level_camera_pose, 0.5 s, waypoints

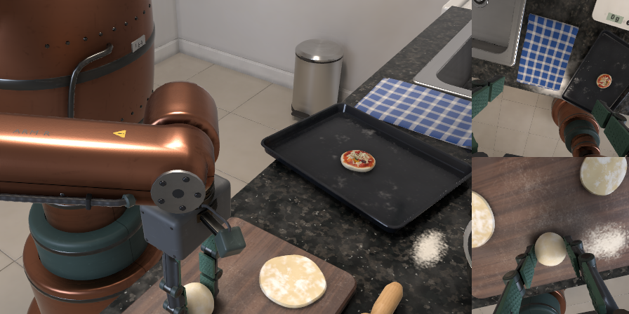R -58 541 433, 0 100 0, -60 0 -80, 48. L 391 266 968, 0 100 0, -60 0 -80, 138. Camera 585, 0 59 81, 100 1 0
R486635358500600500440500420048 L598566492500600500440500420138

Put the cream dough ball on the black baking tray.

R486630359500600500440500420048
